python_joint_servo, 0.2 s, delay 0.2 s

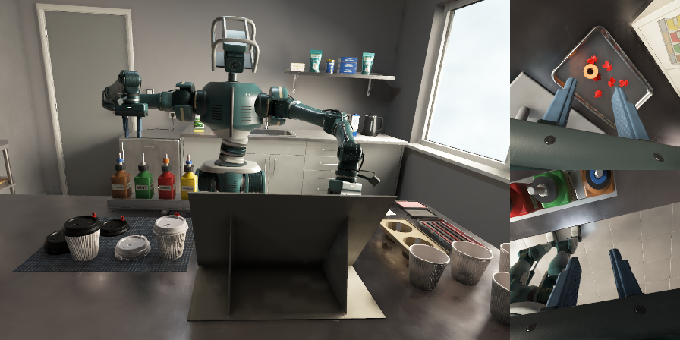R joints 115 95 -94 131 -77 108 38, 278 -379 262, 0 0 -100, 1 -100 0, 36. L joints 81 40 -94 52 93 -62 46, 646 350 84, 28 -10 -96, 53 -81 24, 44. Torso joints 506. Base. Camera 1458 18 467, -96 7 -27, 6 100 5
right.servo_j([2.009, 1.663, -1.635, 2.292, -1.346, 1.877, 0.657])
right.gripper.move(0.036)
left.servo_j([1.420, 0.700, -1.638, 0.911, 1.625, -1.075, 0.803])
left.gripper.move(0.044)
torso.move(0.506)
base.move(0.000, 0.000, 0.000)

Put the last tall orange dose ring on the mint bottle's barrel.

left.servo_j([1.347, 0.623, -1.622, 0.774, 1.626, -1.030, 0.747])
